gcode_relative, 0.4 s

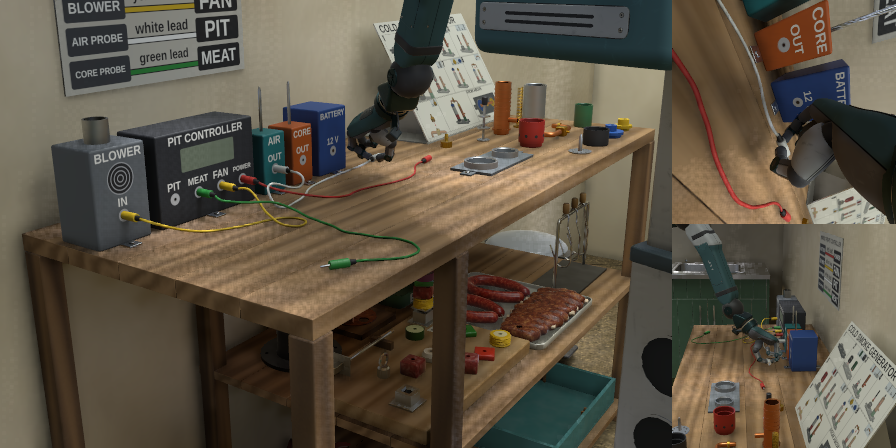R 714 -129 828, 23 -46 -86, 92 40 3, 2, tips 17 34 107, 18 57 108, 6 44 63. Base. Camera -511 832 1192, 78 -55 -30, -58 -81 -2

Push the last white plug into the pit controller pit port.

G91 G1 X-42.5 Y75.4 Z20.1 A-4.2 B6.2 C11.9 S0.2
M100 (thumb) 0.0 3.2 -2.3
M100 (index) 0.4 -2.2 -2.1
M100 (middle) 0.0 0.8 -1.6
